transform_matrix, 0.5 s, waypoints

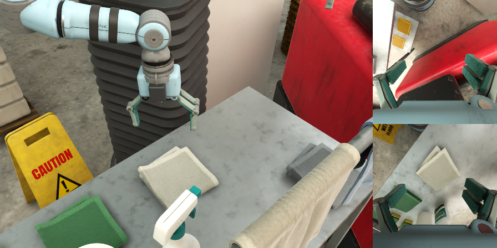R 290 -426 181, 6 -4 -100, 93 37 4, 120. L 552 212 264, 0 0 -100, 0 100 0, 120. Camera 569 -896 714, -31 65 -70, 91 42 -1
right matrix: -0.365 0.929 0.058 0.290 0.929 0.367 -0.040 -0.426 -0.058 0.040 -0.998 0.181; gripper: 0.120
left matrix: -1.000 -0.001 0.000 0.552 -0.001 1.000 -0.001 0.212 0.000 -0.001 -1.000 0.264; gripper: 0.120

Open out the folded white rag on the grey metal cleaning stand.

right matrix: 0.415 0.906 0.088 0.270 0.907 -0.404 -0.118 -0.411 -0.072 0.129 -0.989 0.097
left matrix: -1.000 -0.001 0.000 0.552 -0.001 1.000 0.000 0.212 0.000 0.000 -1.000 0.264
